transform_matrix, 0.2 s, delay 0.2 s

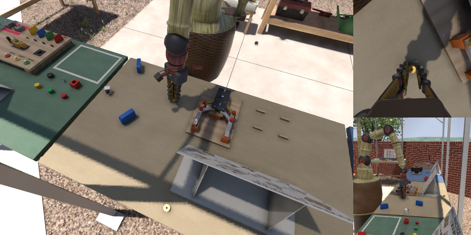R 425 -111 876, 1 0 -100, 75 66 0, 19. Base. Camera 950 -89 1501, -55 -1 -83, -7 100 4
matrix: -0.657 0.754 0.008 0.425 0.754 0.657 -0.002 -0.111 -0.007 0.005 -1.000 0.876; gripper: 0.019
base: 0.000 0.000 0.000

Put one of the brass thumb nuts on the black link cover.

matrix: -0.756 0.655 0.001 0.420 0.655 0.756 0.000 -0.079 -0.001 0.001 -1.000 0.919; gripper: 0.009
